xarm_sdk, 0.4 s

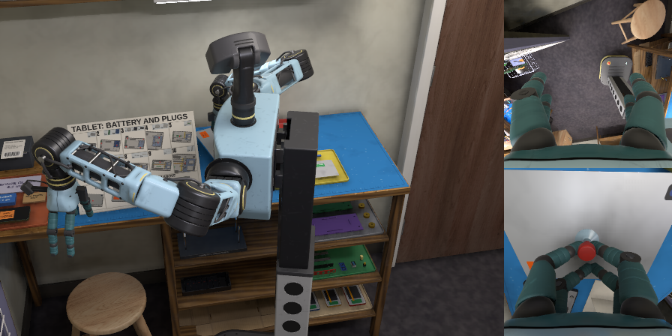R 193 -540 928, 0 0 -100, -55 83 0, 5, tips 19 -12 130, 19 9 130, -19 10 128, -19 0 128. L 387 409 1288, 0 0 -100, 0 -100 0, 112, tips 19 66 131, 19 -66 131, -19 -66 131, -19 66 131. Base. Camera -112 1419 2227, 8 -81 -59, -99 -10 1
right.set_servo_cartesian([192.9, -539.7, 928.0, 180.0, -0.1, -146.5])
right.set_gripper_position(36)
right.move_thumb(18.5, -12.0, 129.8)
right.move_index(18.6, 8.9, 129.8)
right.move_middle(-18.6, 9.6, 128.4)
right.move_ring(-18.6, 0.0, 127.6)
left.set_servo_cartesian([387.4, 408.7, 1288.0, 180.0, 0.1, 0.0])
left.set_gripper_position(850)
left.move_thumb(18.6, 66.1, 131.1)
left.move_index(18.6, -66.1, 131.0)
left.move_middle(-18.6, -66.1, 131.0)
left.move_ring(-18.6, 66.1, 131.0)
base.move(0.0, 0.0, 0.0)

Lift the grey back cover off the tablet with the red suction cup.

right.set_servo_cartesian([184.2, -512.3, 923.8, 180.0, -0.2, -156.8])
right.set_gripper_position(0)
right.move_thumb(18.5, 10.8, 117.1)
right.move_index(18.6, -25.2, 104.8)
right.move_middle(-18.6, -20.0, 108.9)
right.move_ring(-18.6, 26.3, 107.2)
left.set_servo_cartesian([387.4, 408.8, 1288.1, 179.9, 0.1, 0.0])
